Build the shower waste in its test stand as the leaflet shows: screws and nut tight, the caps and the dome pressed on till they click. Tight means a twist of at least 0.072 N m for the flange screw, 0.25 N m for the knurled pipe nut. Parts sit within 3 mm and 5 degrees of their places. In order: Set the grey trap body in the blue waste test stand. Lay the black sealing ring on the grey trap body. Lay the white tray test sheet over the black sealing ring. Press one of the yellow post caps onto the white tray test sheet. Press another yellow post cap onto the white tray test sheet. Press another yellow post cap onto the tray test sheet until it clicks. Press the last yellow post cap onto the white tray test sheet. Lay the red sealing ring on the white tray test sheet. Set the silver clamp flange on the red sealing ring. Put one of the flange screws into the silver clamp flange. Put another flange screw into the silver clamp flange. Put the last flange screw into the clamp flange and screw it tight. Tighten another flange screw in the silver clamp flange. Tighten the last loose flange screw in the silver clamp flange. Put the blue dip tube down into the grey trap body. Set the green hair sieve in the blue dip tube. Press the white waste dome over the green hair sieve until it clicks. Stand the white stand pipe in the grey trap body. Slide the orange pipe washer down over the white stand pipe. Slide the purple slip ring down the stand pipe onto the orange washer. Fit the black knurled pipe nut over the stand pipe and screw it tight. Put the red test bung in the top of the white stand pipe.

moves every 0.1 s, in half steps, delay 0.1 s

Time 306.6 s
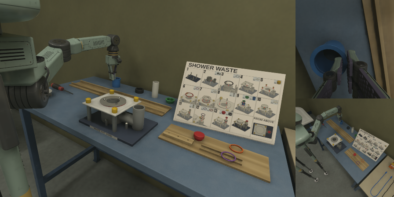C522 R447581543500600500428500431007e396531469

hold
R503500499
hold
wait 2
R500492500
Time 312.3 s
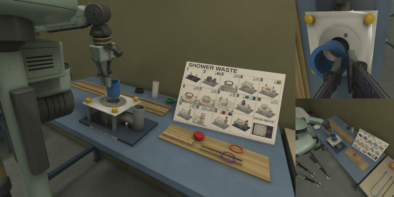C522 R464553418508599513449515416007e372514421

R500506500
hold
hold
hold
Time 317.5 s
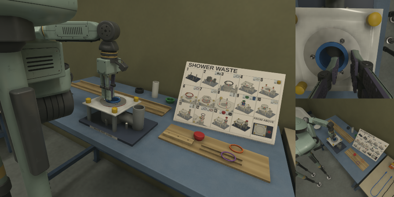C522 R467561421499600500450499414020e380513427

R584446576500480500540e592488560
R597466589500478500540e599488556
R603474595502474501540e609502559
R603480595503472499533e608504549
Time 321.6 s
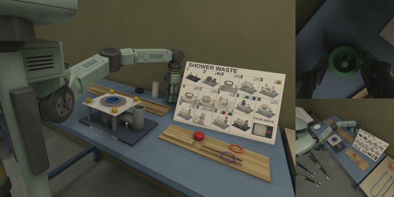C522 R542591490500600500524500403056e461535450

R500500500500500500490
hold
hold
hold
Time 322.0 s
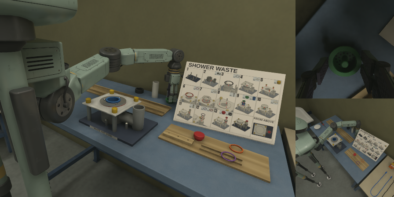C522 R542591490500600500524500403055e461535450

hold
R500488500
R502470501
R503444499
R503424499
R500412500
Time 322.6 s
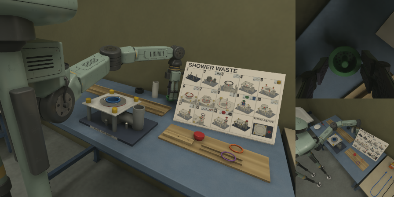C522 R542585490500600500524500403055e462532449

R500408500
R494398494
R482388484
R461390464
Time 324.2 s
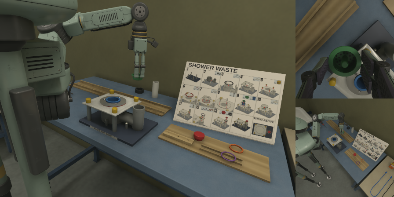C522 R488547442501600502524501403055e399510438

R409540417
R429548434
R449552451
R473546474
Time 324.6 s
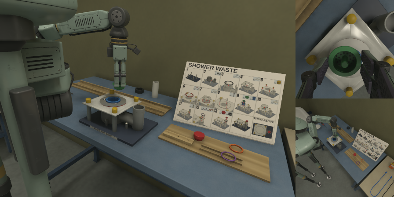C522 R473554428500600502524501403055e385515433

R487534489
R497516497
hold
hold
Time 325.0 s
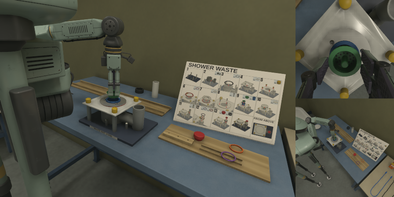C522 R469561425500600500524500403055e381519432

R500506500
R499512502
R499514502
R497512501
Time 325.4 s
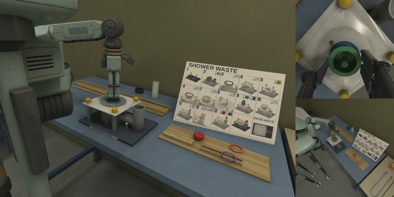C522 R469563425500600500524500403055e381519432

R500510500
R500508500
R500506500
R500506500
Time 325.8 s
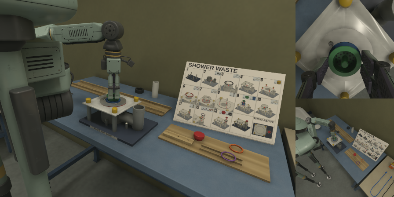C522 R469565425500600500524500403055e381520433

hold
hold
hold
R498506499
R498512499
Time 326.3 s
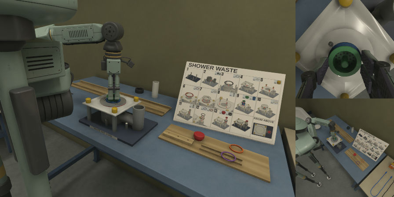C522 R469565425500600500524500403055e381521433

R498514499
R498512499
R498508499
hold
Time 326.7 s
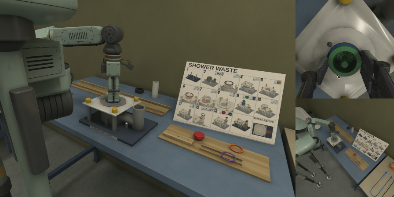C522 R469568425500600500524500403055e380522433

hold
hold
R500500500500502500514
R500500500500502500512
R500500500500500500500
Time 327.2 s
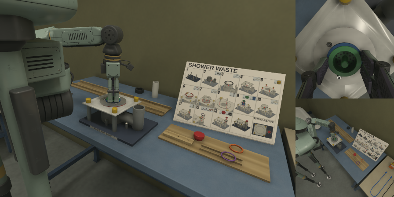C522 R469568425500600500524500403056e380522433

hold
hold
hold
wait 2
R499486502
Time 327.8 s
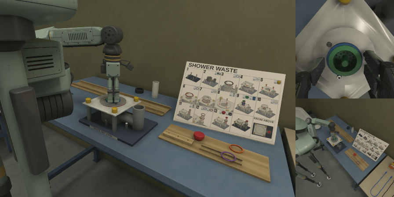C522 R469568425500600500524500403068e380522433

R495470503500500500540
R477456513500500500540
R453456529500500500540
R421468548500500500540e433510442
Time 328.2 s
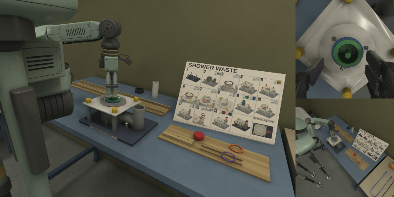C522 R466562427500600500523500403075e379521431

R396486560500500500540e418500410
R387504566499500502533e418504403
R384514569e431504403
R385520567e442506409
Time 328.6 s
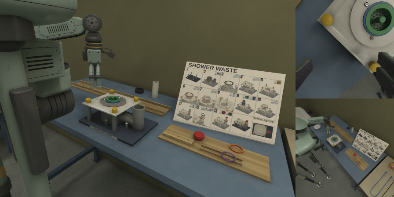C522 R445559439500600500523500403108e363523416

R381524566e454504415
R381526568e465506429
R382528570e476498439
R384526569e480510458
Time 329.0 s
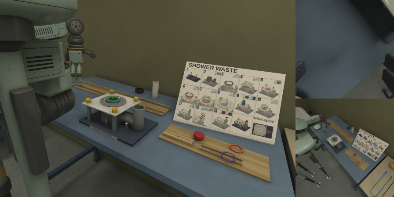C522 R418565454501600499523499403120e352525396

R384526569e484522473
R387528568e492504480
R387530568e497494484
R383532567e497506497
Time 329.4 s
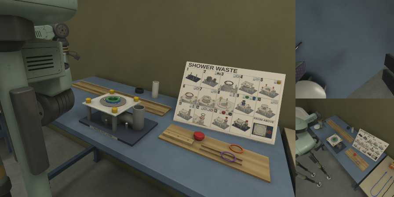C522 R394570468500600499523499403120e350527391

R385536567
R392542565
R400550561
R418558551
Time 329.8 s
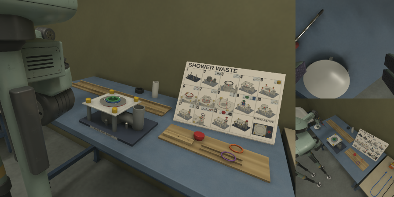C522 R371579481501600499523499403120e349532395

R439560539
R469548523
R488536511
R499518504
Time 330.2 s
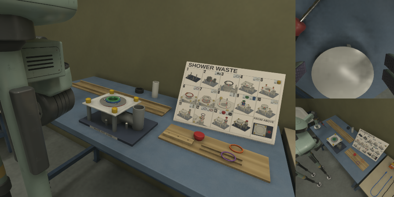C522 R362588486500600499523499403120e349537398

hold
hold
R502508501
R502516501
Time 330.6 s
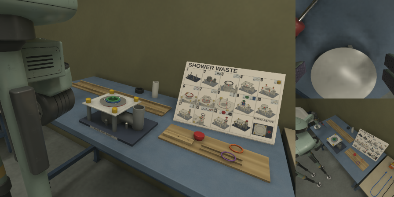C522 R362590487500600500523500403120e349538398

R500524500
R498526499
R494522500
R489514501
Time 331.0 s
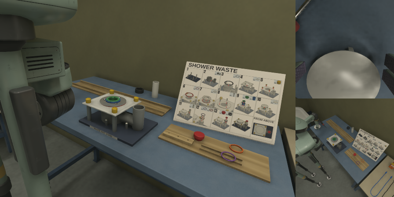C522 R362595486500600500523500403120e349540397

R487506500
R488502498
hold
hold
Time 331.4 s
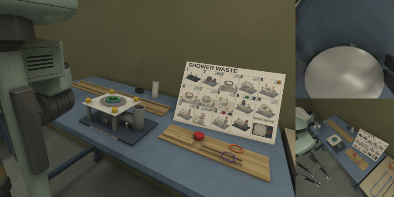C522 R359596486500600500523500403120e348541397

hold
R500500500500500500460
R500500500500500500460
R500500500500500500460
R500500500500500500490
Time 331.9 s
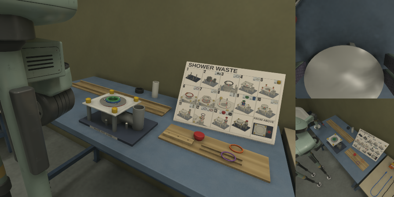C522 R359596486500600500523500403118e348541397

R500502500500500500490
R500502500500500500490
hold
hold
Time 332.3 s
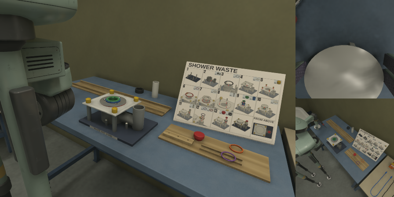C522 R359596486500600500523500403117e348541397

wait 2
R500486500
R505466497
R528442486500496500500
R556428472500494500500
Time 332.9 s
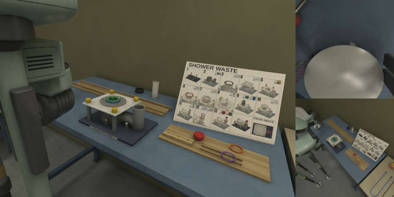C522 R360591486500600500524500403117e349540397

R584428456500492500500
R604438446498490499500
R619450440498488499500
R624456438499486497500
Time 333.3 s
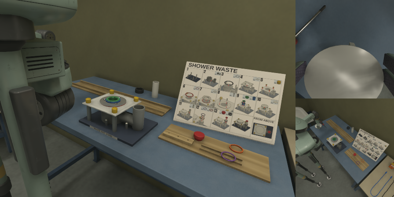C522 R379578477499600501530501405117e349531393

R623462440499486497500
R626466439499486497500
R628468437498484499500
R629468435498484499500
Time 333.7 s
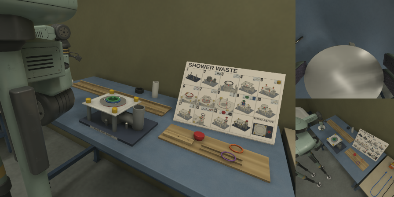C522 R407569462499600501541501409117e352521392

R626466437499484497500e525478540
R628466437499484497500e527486553
R624470438497484497500e534492568
R626470437498486499500e545490580
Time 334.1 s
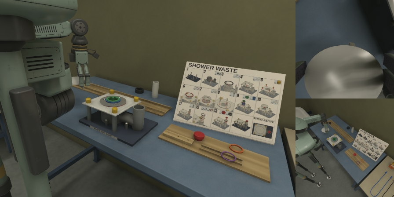C522 R433562449499600501552501414117e358516402

R622474437499486497500e553498587
R625478436499486497500e567500598
R625486436499488497500e582500603
R616496442498490499500e587486586
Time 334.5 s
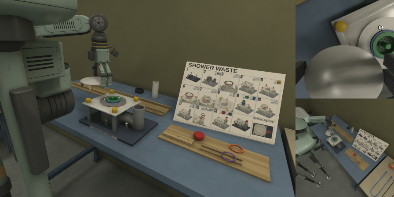C522 R455558438499600501559501419117e367515416

R599516451498492499500e580498575
R573532465499494497500e563512559
R540538482
R515532492
